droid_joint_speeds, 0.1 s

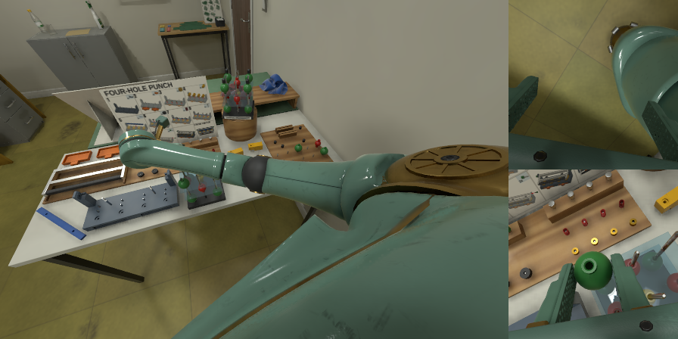R joints 55 0 -50 71 36 -120 -63, 616 -99 975, 54 -39 -74, -59 -81 0, 37. L joints -47 53 -14 126 39 -71 62, 97 336 749, 0 0 -100, 0 -100 0, 110. Torso joints 386. Base. Head -38 51. Camera 110 -47 1417, 49 -39 -78, -62 -79 0

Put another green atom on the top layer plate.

[-0.06, 0.03, -0.17, -0.17, -0.13, 0.33, 0.00, 0.76, 0.00, 0.00, 0.00, 0.00, 0.01, 0.00, 0.00, 0.00, 0.000, 0.000, 0.000, 0.00, 0.00, 0.00]
